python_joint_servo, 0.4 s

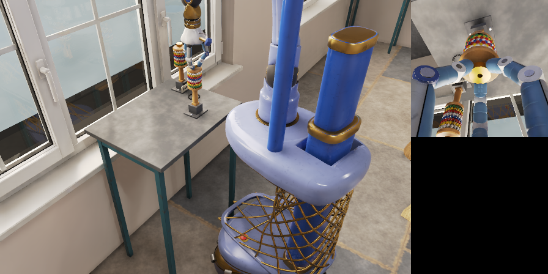R joints 55 11 83 116 -12 63 -26, 389 125 1023, 0 0 -100, 51 86 0, 21, tips 0 -18 146, 16 8 146, -16 11 146. Torso joints 499. Base. Camera -609 892 1609, 62 -51 -60, -64 -76 -2
arm.servo_j([0.959, 0.193, 1.441, 2.022, -0.214, 1.103, -0.456])
arm.gripper.move(0.021)
arm.move_thumb(0.000, -0.018, 0.146)
arm.move_index(0.016, 0.008, 0.146)
arm.move_middle(-0.016, 0.011, 0.146)
torso.move(0.499)
base.move(0.000, 0.000, 0.000)

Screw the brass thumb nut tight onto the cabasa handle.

arm.servo_j([0.922, 0.146, 1.371, 2.022, -0.159, 1.096, -0.263])
arm.gripper.move(0.006)
arm.move_thumb(0.000, 0.002, 0.135)
arm.move_index(-0.012, -0.003, 0.128)
arm.move_middle(0.006, -0.009, 0.129)
